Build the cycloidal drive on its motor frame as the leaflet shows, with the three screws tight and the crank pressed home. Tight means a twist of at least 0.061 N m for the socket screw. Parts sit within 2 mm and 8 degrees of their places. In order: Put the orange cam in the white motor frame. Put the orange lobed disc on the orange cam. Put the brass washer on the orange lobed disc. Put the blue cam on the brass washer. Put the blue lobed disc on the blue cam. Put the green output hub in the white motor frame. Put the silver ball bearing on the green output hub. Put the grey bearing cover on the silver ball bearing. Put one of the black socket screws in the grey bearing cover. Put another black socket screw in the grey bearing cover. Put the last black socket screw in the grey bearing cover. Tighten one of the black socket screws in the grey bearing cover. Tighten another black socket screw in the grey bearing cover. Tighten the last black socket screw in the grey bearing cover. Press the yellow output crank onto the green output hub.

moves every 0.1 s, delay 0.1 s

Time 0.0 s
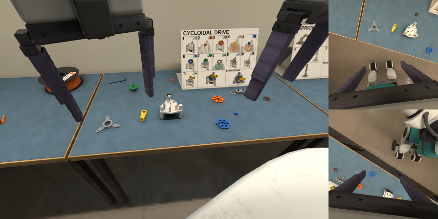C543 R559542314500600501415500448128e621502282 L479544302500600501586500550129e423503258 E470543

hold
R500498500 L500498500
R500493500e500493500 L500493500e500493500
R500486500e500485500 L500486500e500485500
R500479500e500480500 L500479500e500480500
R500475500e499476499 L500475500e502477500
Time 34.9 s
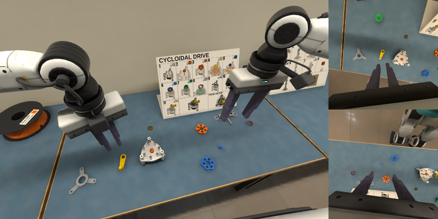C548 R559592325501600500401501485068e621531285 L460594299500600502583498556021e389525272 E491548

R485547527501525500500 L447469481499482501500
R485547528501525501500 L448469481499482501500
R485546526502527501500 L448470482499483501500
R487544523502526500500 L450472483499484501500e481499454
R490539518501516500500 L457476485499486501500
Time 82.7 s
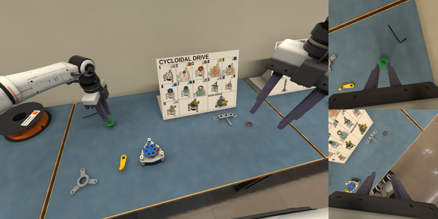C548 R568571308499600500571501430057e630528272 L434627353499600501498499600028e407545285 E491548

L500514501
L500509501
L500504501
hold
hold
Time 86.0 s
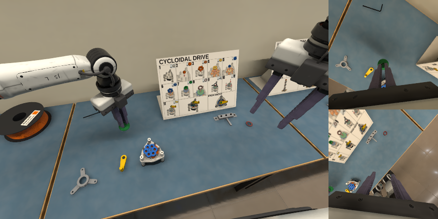C548 R568570308499600500571501430057e630527272 L463613331499600501565499576012e405536284 E491548

L544496465499534500500
L540498468499533500500
L532501474499524499500
L523505481500513499500
L513508490500506499500
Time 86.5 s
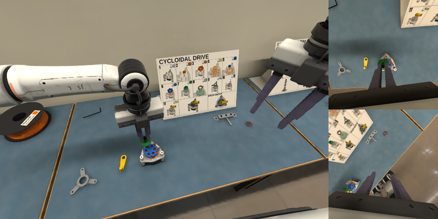C548 R568570308499600500571501430057e630527272 L485611313499600501596500527012e415535289 E491548

L505509496
L501506499
hold
hold
hold
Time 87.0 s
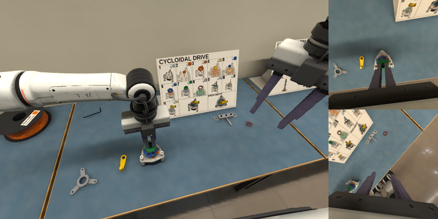C548 R568570308499600500571501430057e630527272 L489614310500600501597499522012e417537290 E491548

hold
L500502500
L500504500500499500500
L500504500
L500503501
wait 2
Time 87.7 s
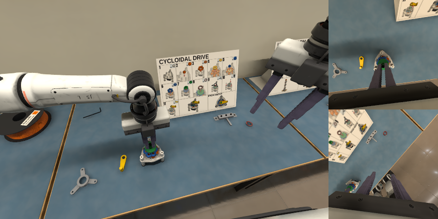C548 R568570308499600500571501430057e630527272 L489616310500600501597499523012e417538290 E491548

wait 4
L500500499
L500501499
L501503500
L501504500
L500503500
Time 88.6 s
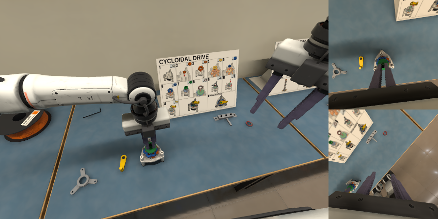C548 R568570308499600500571501430057e630527272 L489617310500600501597499523012e417538290 E491548

L500503500
L500503501
L500504501
L500505500
L500505500
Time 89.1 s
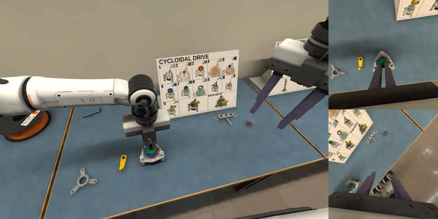C548 R568570308499600500571501430057e630527272 L489619310500600501597499523012e417539290 E491548

L499504500
L499504500
L500504500
L500504500
L500502500500501500500
